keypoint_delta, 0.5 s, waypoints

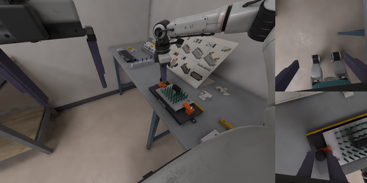R 158 326 461, 21 98 0, -3 0 -100, 31. L -159 157 175, 0 100 0, 90 0 44, 128. Base. Head -26 43. Camera 405, 0 68 73, 100 0 0

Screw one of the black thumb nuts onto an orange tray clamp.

R502499494488501485504501548 L500500500 E501500
